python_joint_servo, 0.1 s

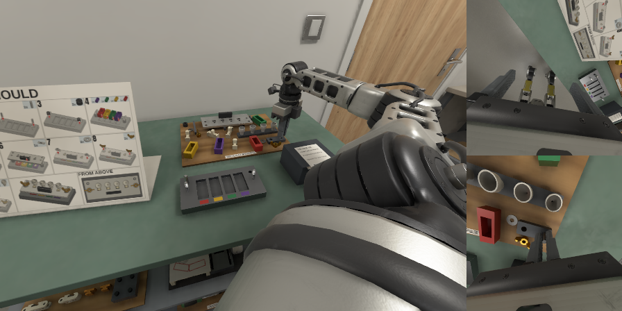R joints 124 102 -120 80 -97 92 -11, 283 -633 41, 0 1 -100, -16 -99 -1, 9. L joints 129 15 -102 75 -53 99 -120, 434 41 305, 0 0 -100, 0 -100 0, 110. Torso joints 380. Base. Head -53 40. Camera 91 -68 403, 46 -62 -64, -80 -60 0
right.servo_j([2.163, 1.776, -2.094, 1.400, -1.688, 1.612, -0.188])
right.gripper.move(0.009)
left.servo_j([2.258, 0.254, -1.772, 1.317, -0.926, 1.726, -2.093])
left.gripper.move(0.110)
torso.move(0.380)
base.move(0.000, 0.000, 0.000)
head.move(-0.932, 0.694)

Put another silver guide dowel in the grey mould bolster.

right.servo_j([2.163, 1.776, -2.095, 1.399, -1.688, 1.611, -0.189])
right.gripper.move(0.000)
